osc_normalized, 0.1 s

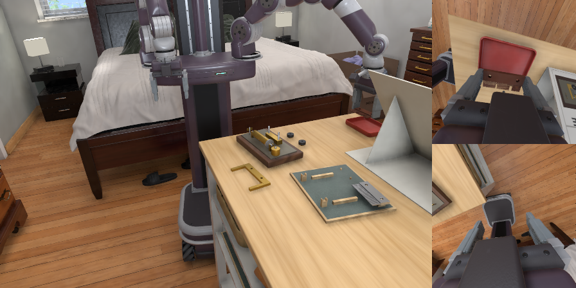R 336 -112 184, 0 0 -100, 0 -100 0, 94. L 357 572 78, 0 -1 -100, 96 27 0, 87. Base. Camera 1370 23 505, -89 0 -45, 4 100 -7

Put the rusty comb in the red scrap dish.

[0.000, 0.000, 0.000, 0.000, 0.000, 0.000, -1.00, -0.008, 0.028, -0.031, -0.003, -0.004, -0.031, -0.61, 0.000, 0.000, 0.000]
